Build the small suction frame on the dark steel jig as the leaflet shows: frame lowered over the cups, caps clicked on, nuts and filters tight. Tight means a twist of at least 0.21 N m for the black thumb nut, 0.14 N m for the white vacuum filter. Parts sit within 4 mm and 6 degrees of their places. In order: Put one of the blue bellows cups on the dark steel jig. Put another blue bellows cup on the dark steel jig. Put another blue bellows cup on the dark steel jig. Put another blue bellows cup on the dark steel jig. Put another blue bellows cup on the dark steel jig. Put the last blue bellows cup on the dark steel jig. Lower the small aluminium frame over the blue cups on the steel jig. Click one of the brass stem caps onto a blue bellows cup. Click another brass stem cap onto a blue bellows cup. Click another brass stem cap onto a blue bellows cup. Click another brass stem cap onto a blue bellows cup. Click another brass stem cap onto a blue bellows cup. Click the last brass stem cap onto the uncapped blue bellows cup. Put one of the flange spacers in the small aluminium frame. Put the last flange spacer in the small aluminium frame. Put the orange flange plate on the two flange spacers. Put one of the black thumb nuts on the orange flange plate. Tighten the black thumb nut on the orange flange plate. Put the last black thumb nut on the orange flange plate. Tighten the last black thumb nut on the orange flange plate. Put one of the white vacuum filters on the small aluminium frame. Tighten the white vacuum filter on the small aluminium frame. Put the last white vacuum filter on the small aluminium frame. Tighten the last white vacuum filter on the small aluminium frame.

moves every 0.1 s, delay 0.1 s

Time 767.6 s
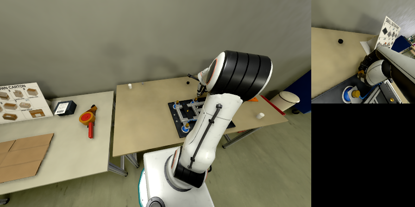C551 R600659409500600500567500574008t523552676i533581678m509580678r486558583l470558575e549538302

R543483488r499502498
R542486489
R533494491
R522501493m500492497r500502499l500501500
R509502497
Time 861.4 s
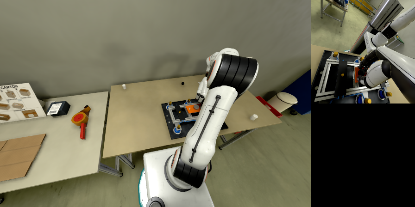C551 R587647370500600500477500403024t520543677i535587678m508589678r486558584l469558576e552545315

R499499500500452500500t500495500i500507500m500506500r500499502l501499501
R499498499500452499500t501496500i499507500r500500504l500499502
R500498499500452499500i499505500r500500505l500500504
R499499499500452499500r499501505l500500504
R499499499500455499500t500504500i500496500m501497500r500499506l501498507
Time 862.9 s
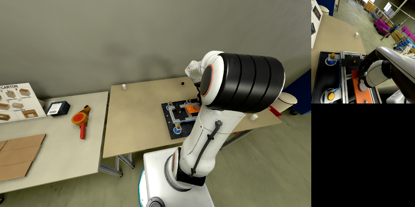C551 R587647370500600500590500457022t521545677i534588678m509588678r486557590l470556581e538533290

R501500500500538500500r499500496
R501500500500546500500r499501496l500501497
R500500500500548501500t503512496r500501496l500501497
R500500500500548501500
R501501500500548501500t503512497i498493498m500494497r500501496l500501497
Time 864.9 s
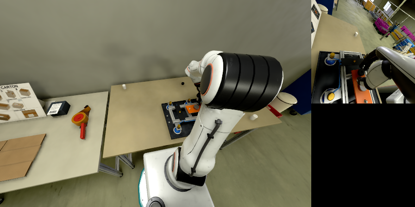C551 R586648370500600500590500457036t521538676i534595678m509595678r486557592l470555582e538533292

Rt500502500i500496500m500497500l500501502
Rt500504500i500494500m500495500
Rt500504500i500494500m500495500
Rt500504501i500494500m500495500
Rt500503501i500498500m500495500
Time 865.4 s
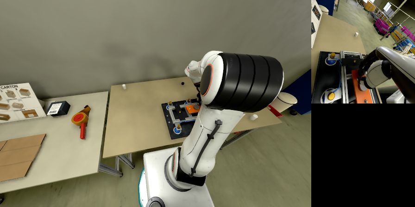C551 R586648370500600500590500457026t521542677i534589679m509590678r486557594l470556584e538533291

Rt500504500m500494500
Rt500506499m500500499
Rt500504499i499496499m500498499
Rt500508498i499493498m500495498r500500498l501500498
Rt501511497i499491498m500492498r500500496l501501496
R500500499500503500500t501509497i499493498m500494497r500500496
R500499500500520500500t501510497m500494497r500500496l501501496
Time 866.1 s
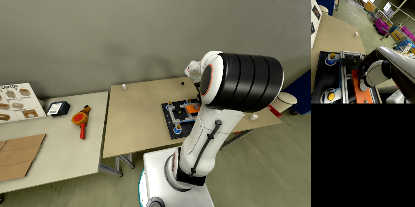C551 R586648370500600500590500456021t521545677i534587679m509587678r486557591l470556582e538533291

R501499500500538500500t501509498m500495498r500500496l501501497
R501499500500546500500t501511497r500500496l500501497
R501499500500547501500t501512497i499494498m500494498r500501496l500500497
R500499500500547501500t502514496i498493498r499501496l500501497
R500499500500548501500m499493497r499501496l500501497
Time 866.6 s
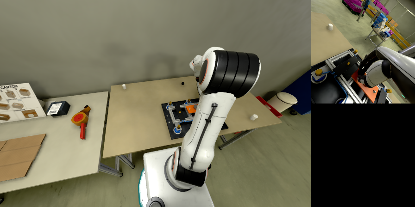C551 R587648370501600500545500411021t521545677i534587678m509587678r486557586l470558577e543539307

R501499500500548501500r499501496l500501497
R501499499500544501500t501510498i499494498m500495498r500501498
R500499499501529500500t500503499i500498499m501498499r500500501l500500501
R500499499501509500500t500499500i500501500m501501500r500499502
R500499499501483501500t500499500i500501500m500501500
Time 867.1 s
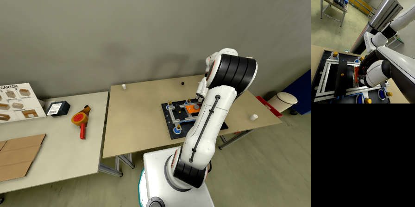C551 R587648370501600499468500405021t521545677i534587678m509588678r486558581l469559574e554546316

R500499499500462501500t500498500i500502500m500502500r500500501
R499498499500453500500t500498500i500502500m500503500
R499499499500451499500t500494500i500506500m500506500r500500502l501499502
R499498499500452499500i500506500m500506500r500501505l500499502
R499498499500452499500m500504500r500500505l501497505
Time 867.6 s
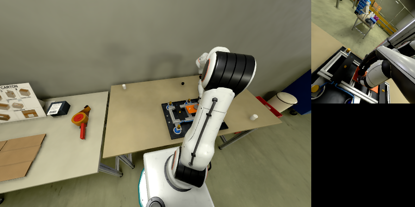C551 R587648370500600500538500408032t521540677i534593678m509593678r486558585l469558576e544539307

R499498498500451499500i499501500m500501500r500500505l501498505
R499499498500455499500t500505500i499495500m500496500r500499506l501498507
R499499499500471499500t500506500i500493500m500494500
R499499500501488500500t500506500i500493500m500494500l500500503
R499499500501496500500t500505500i500493500m500494500
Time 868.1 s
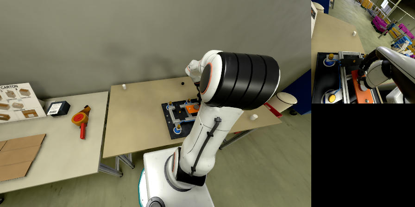C551 R586648370500600500590500456027t521542677i534590679m509591678r486557593l470555584e538533291

Rt500504500i500498500m500499500
Rt500501499i500497499m500498499
Rt500505498i499495498m499496498r500500499l501500498
Rt501510497i499492497m499493497r500500496l501501496
Rt501512497i498491497m499493497
R500499500500503500500r500500496l501501496
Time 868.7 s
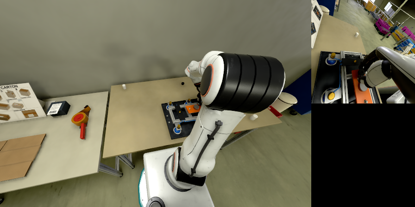C551 R586648370500600501591500458022t521545676i534588678m509589678r486557591l470556582e538533290

R500499500500520500500r500500496l501501496
R500499500500538500500m500494498r500500496
R500499500499545500500r500501496l500501497
R501499500499546500500r500501496l500501497
R501499499500547501500
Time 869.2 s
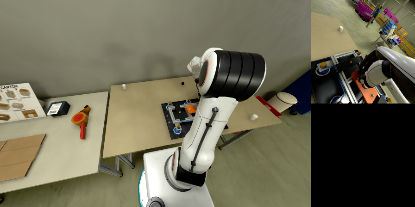C551 R587648370501600500554500416021t521545676i534587678m508589678r486558585l470557577e543539307

R501499499500546501500r499501496l500501497
R500499499500546501500
R500499499500543501500t501509498i499494499m500496499
R500498499500529501500t500503499i500498499m500499499r500500501l500500501
R500498499501509501500t500499500i500501500m500501500r501499502l500499502
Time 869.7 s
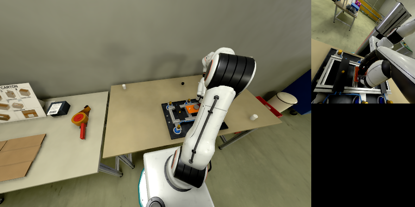C551 R587648371501600499474499403022t521545676i534588679m508589678r486558581l469559573e553546316

R499499499501483500500t500499500m500501500
R499499498500462500500t500498500i499502500m500502500r500500501
R498499499500453500500t500497500i500502500m500502500l501500500
R499499499500451500500t500494500i500506500m500505500r500500502l501500501
R500499498500452499500r500499503l501498505
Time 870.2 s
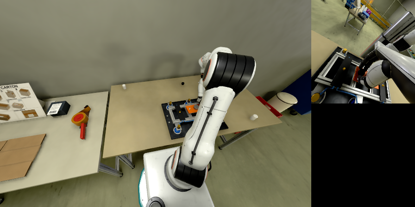C551 R587648370500600500515500401027t521543676i534590678m508591678r486558583l469558575e548542312

R500499498500452499500l500498506
R499498498500452499500r499499503l500499505
R498498498500456499500r500500503l500500505
R498499499500472499500r500500503l501500503
Rr500500503
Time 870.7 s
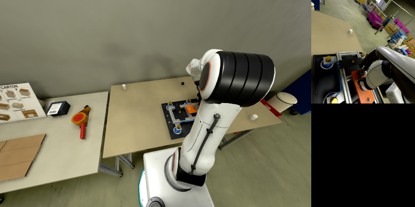C551 R586648370500600500589500454036t521538676i534595678m508595678r486557589l469556583e538533291

Rr500500503l501500501
Rt500503500i500496500m500497500r500501504
Rt500505500i500493500m500494500
hold
Rt500504500i500493499m501494499
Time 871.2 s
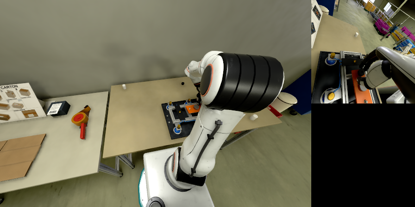C551 R586648370500600500590500457028t521541676i534590679m508591678r486557593l470556584e538533291

Rt500504500i500498499m501494499
Rm500499500
R500499499500503500500t500501500i499497500m500499500
R500499500500519500500t501505498i499495499m499497498r499500498l500500498
R500500500500537500500t501508498i499493499m500496498r499500496l500500496
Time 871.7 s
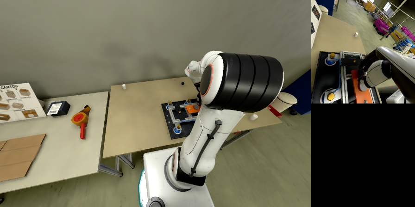C551 R587647370500600500588500452024t521543677i534588679m509588678r486557594l470556584e539534294

R500501501500545500500i499494498r500500496l501500496
R500501501500547501500t501509498m500496499r500500496l501501496
R501501500500547501500t502510497i499494498r500500496l501501496
R501501499500547501500t502510497i499493498m500495498r500501496
R501500499500546501500r500501496l500501497
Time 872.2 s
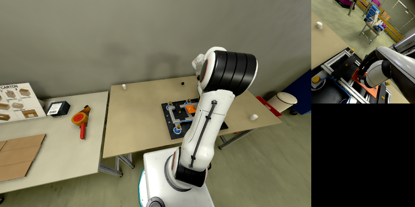C551 R587648370501600500530500405021t520545676i534587678m509587678r486557587l470557579e545541310

R501500500500544501500t502508498i499495499m500497499
R501500500500529501500t501503500i499499500m500499500r500500501l500500501
R501500499501509501500t500499500i500501500m500501500
R501500499501484500500t500499500i500501500m500501500
R500500499501463500500t500498500i500502500m500502500r500500501
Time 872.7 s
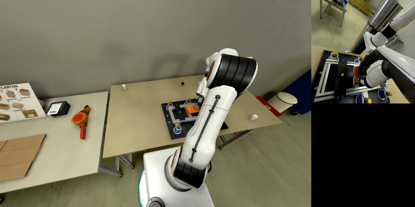C551 R587648370500600499471500404022t520544676i534588679m509588678r486558586l469557577e553546316

R499499499500454500500t500498500i500503500m500502500
R499498499500453499500t500494500i500507499m500506500r500500502l501499501
R499498499500453499500t501495500m500506500r500500503l501498503
R499499499500453499500t501497500i499503500l501498504
R499499498500454499500r499500503
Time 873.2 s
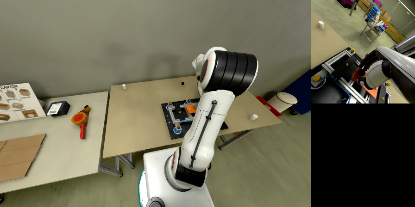C551 R587648370500600500549500413035t520538676i534595678m509594678r486557588l470556579e543539306

R499499498500457499500t501503500i500498500m500497500r499500505l500500504
R499498498500471499500t500505500i500495500m500495500
R499499499501489500500i500495500
R500499500501497500500t500503500i500495500m500495500
Rt500503500i500495500m500495500
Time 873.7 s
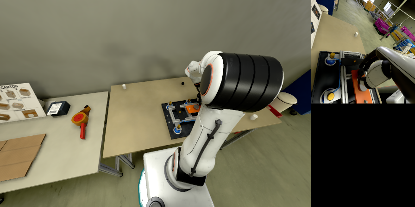C551 R586648370500600500590500457027t521542676i534591678m509591678r486557594l470555585e538533291

Ri500495500m500495500
Rt500499500i500499500m500499500
Rt501504499i499498499m500498499r500500498l501500499
Rt501509498i499496498m499496498r500500496l501500496
R499500500500504500500t501512497i499494498m499495497r500500496
R499499500500520500500r500500496l501501496
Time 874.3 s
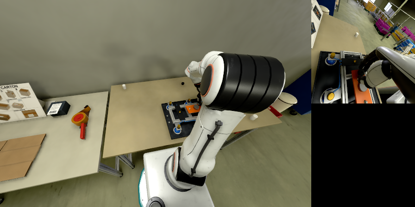C551 R587648370500600500590500457023t521544676i534588678m509588678r486557591l470555582e538533290

R500499501500537500500t501511497i499493498m500494498r500500496l501501496
R501500501500545500500i499492498r500501496
R501500500500547500500r500501496l500501497
R501500500500546501500r500501496l500501497
R501500500500546501500
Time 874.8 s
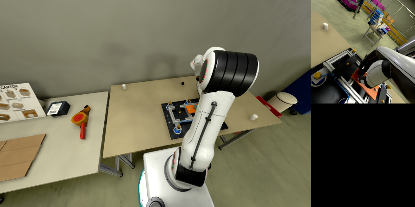C551 R587648370501600500530500405021t520545676i535588678m509587677r486558584l470557576e545541309

R502500500500546501500t503510497i498493498r500501496l500501497
R502499500500543501500t502508498i498495498m500496498r500501498
R501499500500528501500t501503500i500498500m500499500r500500501l500500501
R501499499501509501500t500499500i501500500m500501500
R500499499501484501500i500501500m500501500
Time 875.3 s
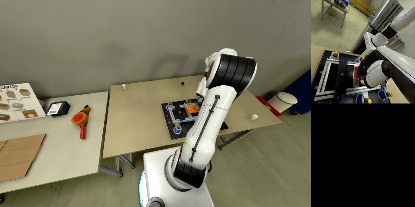C551 R587648371501600499471499404023t520544676i535589679m509588678r486558583l469558575e553546316

R500500499501463500500t500498500i500502500m500502500
R499499499501453500500t500498500i500502500m500502500
R500499499500452500500t500495500i500506500m500506500r500499502l501499501
R500499498500453499500t501496501m500506500r500499503l500499502
R499499498500453499500t501497500i499503499
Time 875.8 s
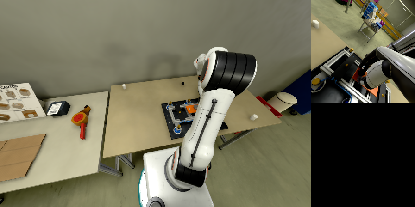C551 R587648370499600500550501413034t520540676i535595678m509594678r486557585l469557577e543539306

R498498498500453499500m500501500r500500503l500499502
R498498499500456499500t501499500i499500500r500500503l501500502
R499498499501473499500r500500503l501500502
R499499499501491499500r500500503l501500502
Rr500500503l500500502
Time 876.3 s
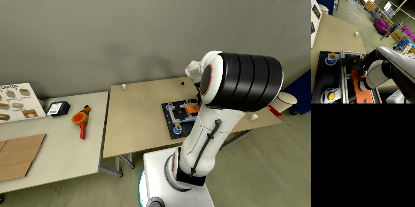C551 R586648370500600500591500458036t521538677i533596678m509595678r486557590l470556580e538533291

Rt500503500i500497500m500498500r499500504l500499505
Rt500505500i500495500m500495500
Ri500495500
Rt500504500i500494500m500495500
Rt500504500i500494500m500495500
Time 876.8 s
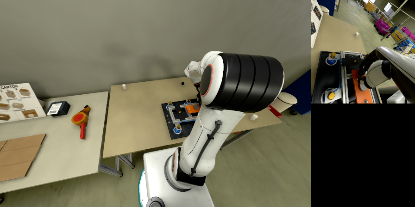C551 R586648370500600500591500458027t521542677i534591678m509591678r485557594l469555585e538533291

Rt500504500i500499500m501500500
Rt500501500
Rt500504499i499496499m500497499r500500499l501500499
Rt501508498i499492498m499494498r500500496l501501496
Rt501511496i499490497m499492497
R500499499500503500500t501511497i499492498r500500496l501501496
